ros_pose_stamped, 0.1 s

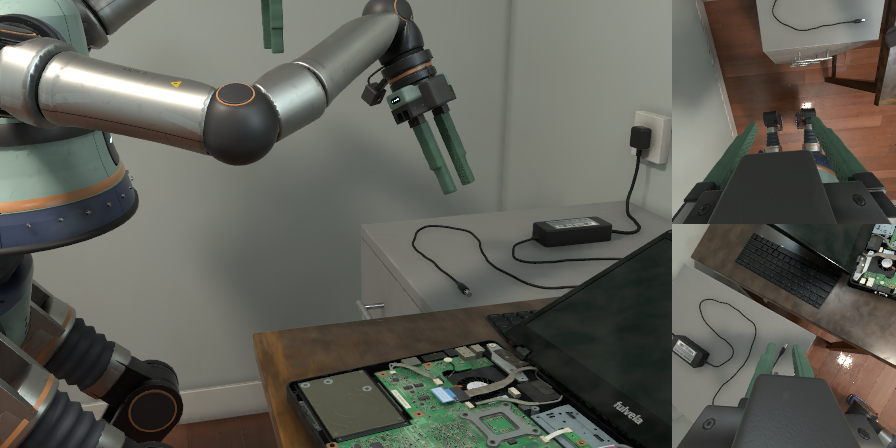R 597 -276 142, 33 -29 -90, -88 -43 -19, 24. L 402 19 306, 0 0 -100, 0 -100 0, 80. Camera 236 -1161 394, 21 93 -31, 97 -22 -2
right_pose: {position: {x: 0.5971, y: -0.2756, z: 0.1424}, orientation: {x: 0.815, y: -0.533, z: 0.225, w: 0.031}}
right_gripper: {position: 0.0243}
left_pose: {position: {x: 0.4024, y: 0.0189, z: 0.3056}, orientation: {x: -1.000, y: -0.001, z: -0.001, w: 0.000}}
left_gripper: {position: 0.0800}

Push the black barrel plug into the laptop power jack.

right_pose: {position: {x: 0.6069, y: -0.2620, z: 0.1390}, orientation: {x: 0.778, y: -0.575, z: 0.241, w: 0.084}}
left_pose: {position: {x: 0.4020, y: 0.0187, z: 0.3062}, orientation: {x: -1.000, y: -0.001, z: -0.001, w: 0.000}}
